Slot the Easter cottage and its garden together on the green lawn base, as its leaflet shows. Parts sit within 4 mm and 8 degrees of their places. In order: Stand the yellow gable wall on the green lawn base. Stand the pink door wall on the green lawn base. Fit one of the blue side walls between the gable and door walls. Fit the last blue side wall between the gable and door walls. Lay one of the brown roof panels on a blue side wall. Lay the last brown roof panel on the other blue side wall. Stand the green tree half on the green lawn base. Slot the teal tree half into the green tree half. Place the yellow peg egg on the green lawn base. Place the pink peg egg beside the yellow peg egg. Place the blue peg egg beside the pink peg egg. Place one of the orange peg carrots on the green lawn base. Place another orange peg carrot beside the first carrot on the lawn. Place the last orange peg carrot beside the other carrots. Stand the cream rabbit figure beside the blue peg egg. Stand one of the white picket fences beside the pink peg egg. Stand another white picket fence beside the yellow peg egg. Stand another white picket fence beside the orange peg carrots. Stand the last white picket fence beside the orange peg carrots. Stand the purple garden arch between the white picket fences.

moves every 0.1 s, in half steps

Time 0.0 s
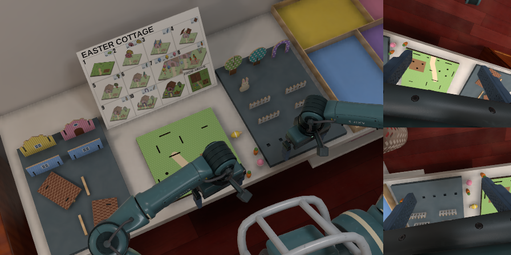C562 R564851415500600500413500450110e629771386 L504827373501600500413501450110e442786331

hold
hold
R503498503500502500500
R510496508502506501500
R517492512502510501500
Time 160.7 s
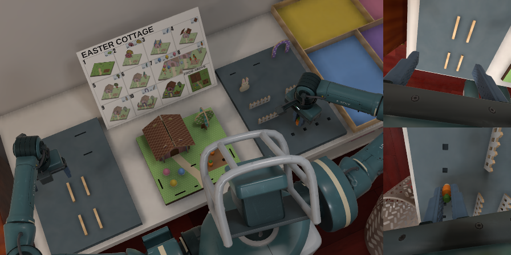C562 R567885455501600500436500577014e633817418 L384854394499600501591501542090e393799320

R403492461
R405496462
R406498462500500500500
R406502462
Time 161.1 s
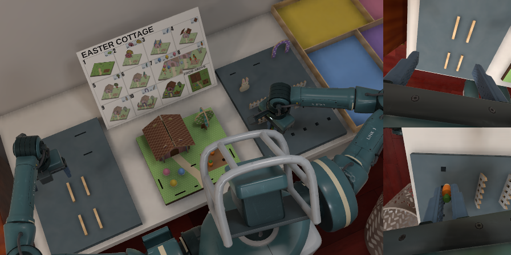C562 R545884446501600500437501577014e621818431 L384854394499600501591501542090e393799320

R404508463e418502554
R405510462e409502549
R403508461e409508543
R403512459e400510537
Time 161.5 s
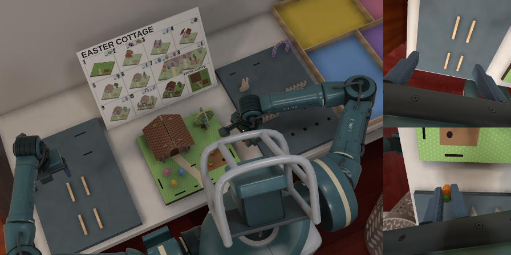C562 R524886438501600500437501577014e601819442 L384854394499600501591501542090e393798320

R408518462
R427526469
R449530475
R471534484
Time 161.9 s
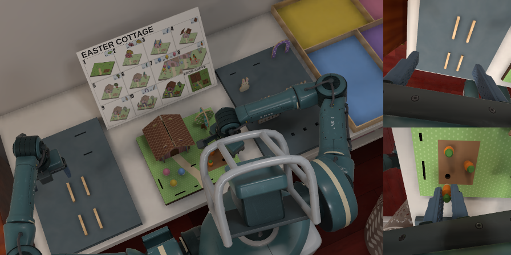C562 R510892431501600500436501577014e583823446 L384854394499600501591501542090e393799320

R487536493
R496522499
hold
R500500500
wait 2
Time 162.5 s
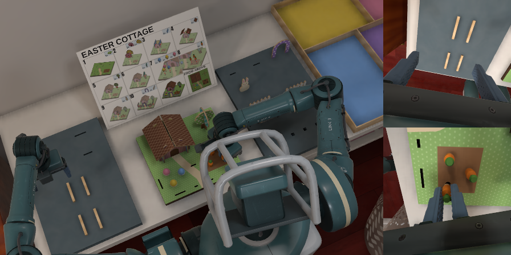C562 R509896431500600500437500577014e581826446 L384854394499600501591501542090e393799320

R500506502
R499512504
R499514504
R500512502
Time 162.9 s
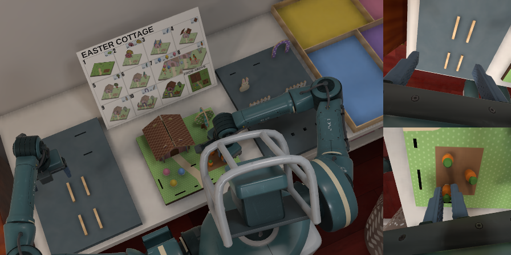C562 R508898431501600500436500577014e581827446 L384854394499600501591501542090e393799320

hold
hold
hold
hold
R498506500
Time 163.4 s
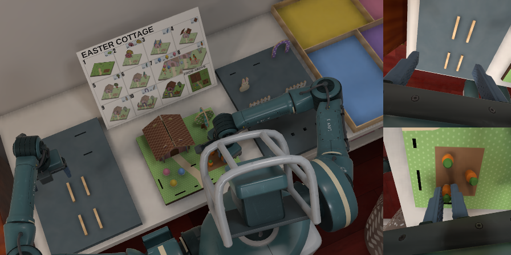C562 R509899431501600500437500577014e581827446 L384854394499600501591501542090e393799320

R498512501
R498510501
hold
hold
R498502501500500500515
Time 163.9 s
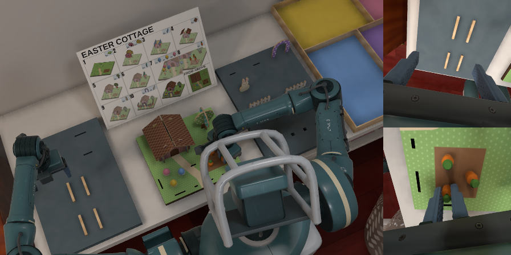C562 R509900431501600500437501577014e580828446 L384854394499600501591501542090e393799320

R498502501500500500510
hold
hold
R500496500
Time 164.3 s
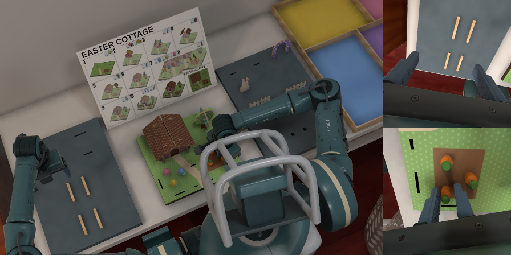C562 R508901431501600500437501577024e580828446 L384854394499600501591501542090e393799320

R502480500
R501460502
R500446506
R500438516
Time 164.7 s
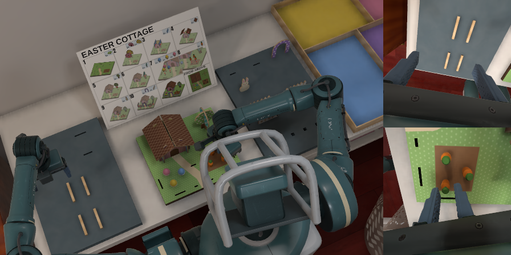C562 R508893432501600500437501577024e581824446 L384854394499600501591501542090e393799320

R509440539500504500500
R519448563500508500500
R526456577500510500500
R528462583500510500500
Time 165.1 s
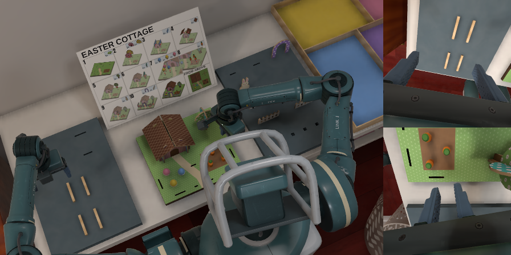C562 R511882442501600500440500580024e587819446 L384854394499600501591501542090e393799320

R527466587500510500500
R525474589500510500500
R526476593502512500500
R528480594502512500500
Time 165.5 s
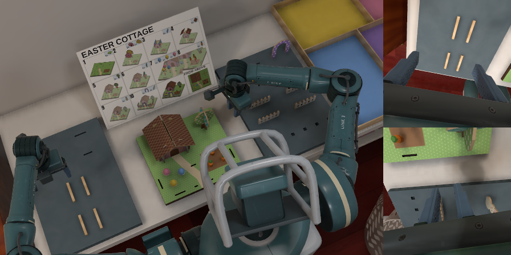C562 R517875461500600500446500584024e591816445 L384854394499600501591501542090e393799319

R529484596500512500500
R527490596500512500500e487490503 Le500500498
R526494593502510499500
R527500589502508499500
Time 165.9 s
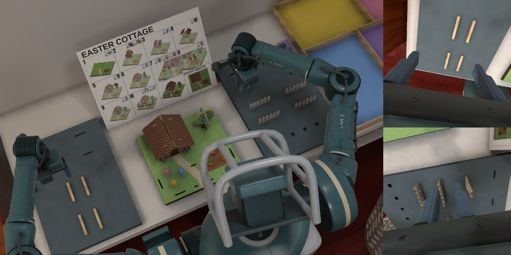C562 R524872485500600500455501589024e588814446 L384854394499600501591501542090e393799319

R523510574502506500500
R515520553502506500500
R507528531
R503532513
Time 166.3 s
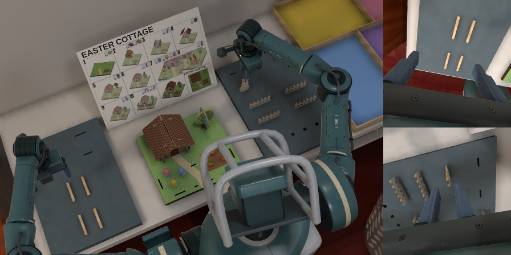C562 R528875497500600500459500591024e584816446 L384854394499600501591501542090e393799319

R501522504
hold
hold
hold
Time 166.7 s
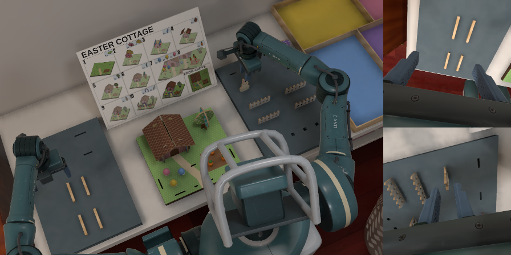C562 R528878498500600500459500591024e583818446 L384854394499600501591501542090e393799320

R499516498
R499534498
R500546498
R500548500
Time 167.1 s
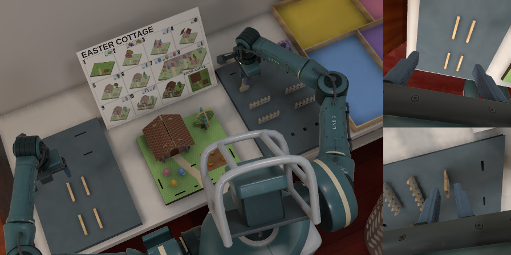C562 R528886498500600500459500591024e583820446 L384854394499600501591501542090e393799320

R500540500
R500530502
R500516502
R500506500
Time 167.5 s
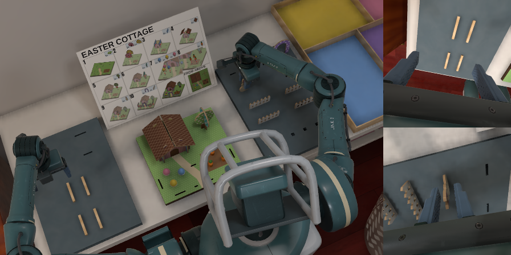C562 R528891498500600500459500591024e582824446 L384854394499600501591501542090e393799320

hold
R500500500500500500476
hold
hold
hold
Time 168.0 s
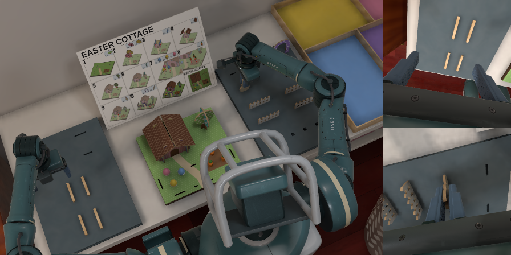C562 R528891498500600500459500591009e582824446 L384854394499600501591501542090e393799320

hold
hold
R500496500
R500486500
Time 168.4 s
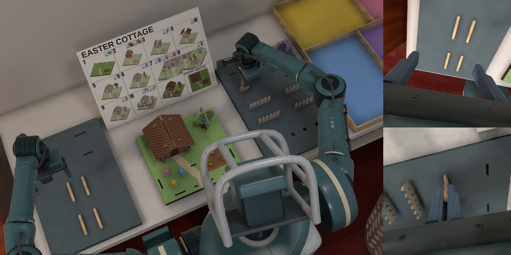C562 R528891498500600500459500591003e582824446 L384854394499600501591501542090e393799319

R500472498
R499456496
R495444488
R481438470
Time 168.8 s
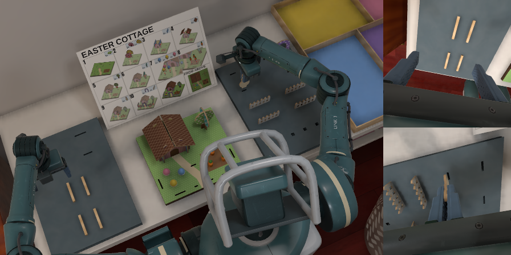C562 R527880496500600501459500591003e584819446 L384854394499600501591501542090e393799320

R466438448
R457444433
R454452429
R452460422
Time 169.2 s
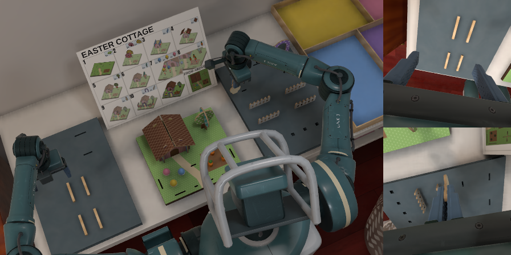C562 R519870483500600501459499591003e585814446 L384854394499600501591501542090e393799320

R449466417e483478502
R447472415e477480502
R446478412e475488502
R447486415e467488502
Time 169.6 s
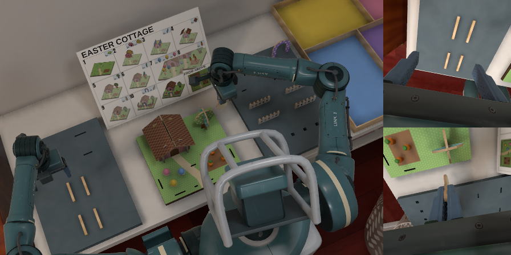C562 R506863462500600501459499591003e581810447 L384854394499600501591501542090e393798320

R448494419
R446502420
R442508417
R445520416
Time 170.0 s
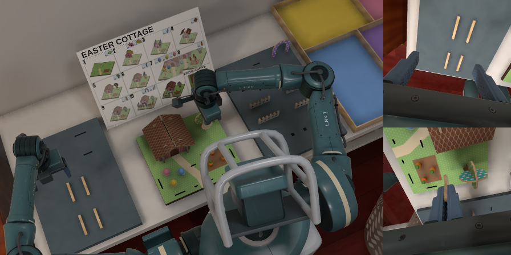C562 R494864444501600501459500591003e570809447 L384854394499600501591501542090e393799320

R448534419
R454552431
R459566440
R473574458
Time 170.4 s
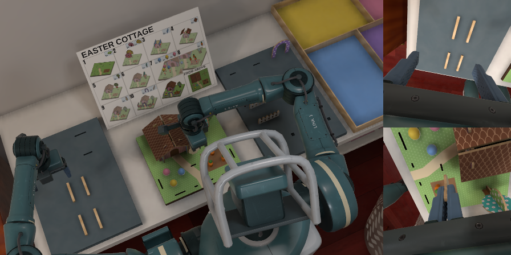C562 R484876429501600500459500591003e558814446 L384854394499600501591501542090e393799320

R487570476
R496556491
R497540497
R498522500
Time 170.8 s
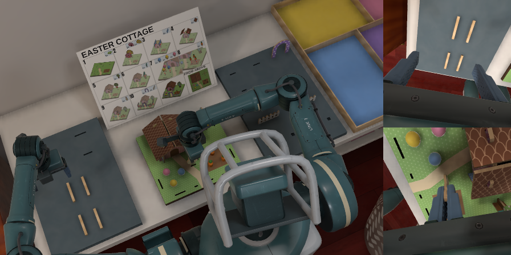C562 R483887427500600500459500591003e555821445 L384854394499600501591501542090e393799320

hold
hold
hold
R502506499498500500500
R504512499
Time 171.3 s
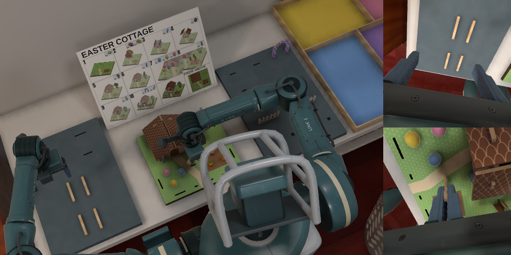C562 R483888427500600500459500591003e555822445 L384854394499600501591501542090e393799320

R504510499
R503504497
R504504493
R504504491
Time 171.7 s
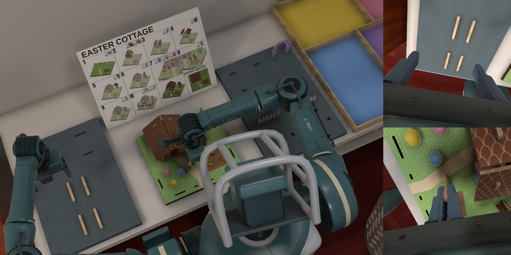C562 R484889426500600500459500591003e556822445 L384854394499600501591501542090e393799320

R503506495
R503510497
R502516499
R502514500
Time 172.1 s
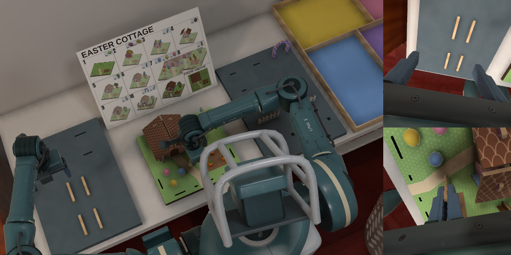C562 R484891426500600500459499591003e556823445 L384854394499600501591501542090e393799319

hold
hold
hold
R502504499500500498514
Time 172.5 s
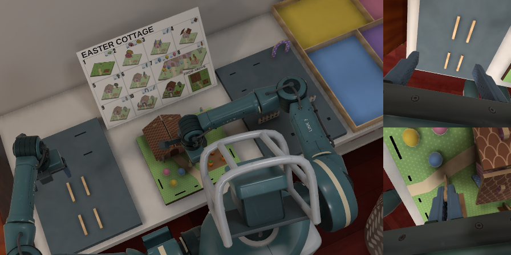C562 R484891426500600500459500591004e556823445 L384854394499600501591501542090e393799319

R502504499500500498512
hold
hold
R500488502
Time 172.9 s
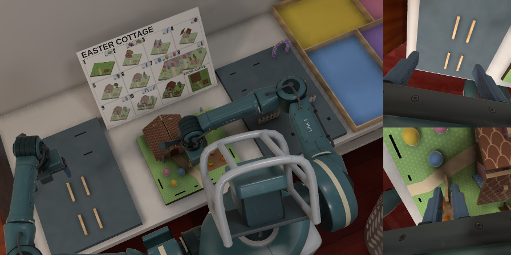C562 R484892426501600500459500591015e556824445 L384854394499600501591501542090e393799320

R499466504
R501448504500500500508
R507438504
R520440509
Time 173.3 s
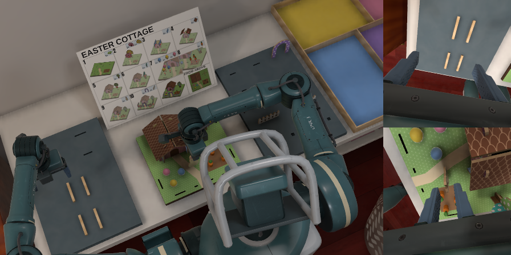C562 R484882427501600500459500591023e557818445 L384854394499600501591501542090e393799320

R540450522
R561466538
R576480550
R583490556
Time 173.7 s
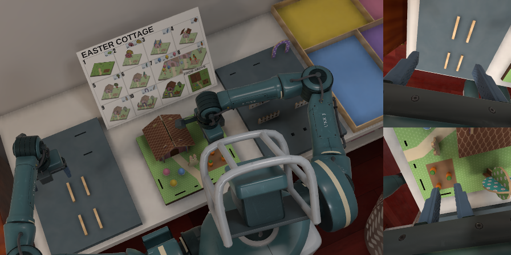C562 R499873436500600500459500591023e571814447 L384854394499600501591500542090e393799319

R586500559e596492495
R588506559
R592510560
R590514560498498500500
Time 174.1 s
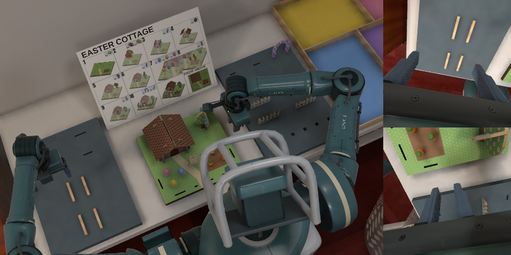C562 R519875449500600500458500591023e592814445 L384854394499600501591500542090e393799319

R588518561
R586522561
R587524557
R580528551
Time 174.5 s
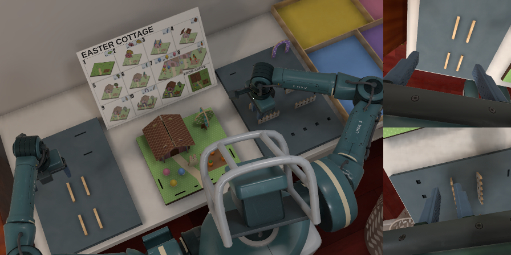C562 R536879461500600499458501591023e608817439 L384854394499600501591500542090e393799319

R570536542
R550542529e524506485
R525542515
R509530506
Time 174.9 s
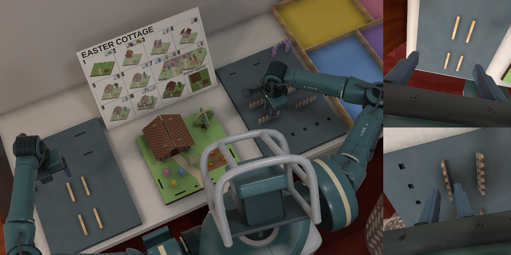C562 R547888468500600499458501591023e614819436 L384854394499600501591501542090e393798320

R502514500
hold
hold
hold
R498514501502502500500
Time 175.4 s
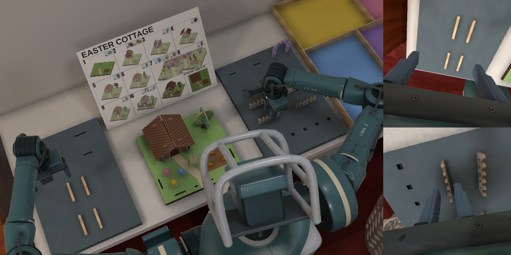C562 R547889468501600499458501591023e614819435 L384854394499600501591501542090e393798320

R498528501
R498534500
R498534500
R500528500
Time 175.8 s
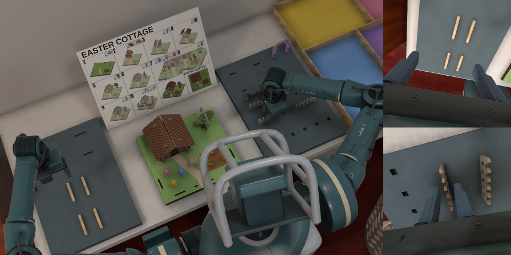C562 R547896468500600500459500591023e613822436 L384854394499600501591501542090e393798320

R502522500
R500512502
hold
R500500500
